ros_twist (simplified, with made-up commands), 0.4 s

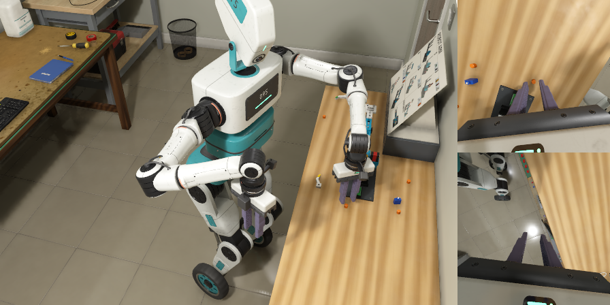R 400 -420 1064, 0 0 -100, 98 -17 0, 35. L 517 -7 897, 0 0 -100, -64 -77 0, 30. Base. Camera 882 -1102 2110, -47 58 -67, 79 61 -4

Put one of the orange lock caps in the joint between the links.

right_twist: {linear: {x: 0.000, y: 0.000, z: 0.000}, angular: {x: 0.00, y: 0.00, z: 0.00}}
right_gripper: {position: 0.035}
left_twist: {linear: {x: -0.001, y: 0.002, z: -0.043}, angular: {x: 0.00, y: 0.00, z: 0.00}}
left_gripper: {position: 0.030}
cmd_vel: {linear: {x: 0.000, y: 0.000}, angular: {z: 0.000}}
